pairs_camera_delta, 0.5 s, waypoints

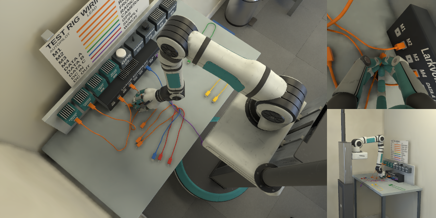R -135 -27 1314, -77 22 60, 15 -85 50, 12, tips 0 -14 147, 13 -4 147, 8 12 147, -8 11 147, -12 -5 146. Base. Camera 2126, 2 -29 -96

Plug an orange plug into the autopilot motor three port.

position x=+12 y=-3 z=+2 rotation rx=-0.2 ry=-1.3 rz=-5.2 grip=+16 thumb thumb_x=+0 thumb_y=-8 thumb_z=-1 index index_x=+8 index_y=-3 index_z=+0 middle middle_x=+5 middle_y=+6 middle_z=+0 ring ring_x=-8 ring_y=+11 ring_z=+0 little little_x=-15 little_y=-3 little_z=+1 | base forward=+0 left=+1 turn_left=+0.0
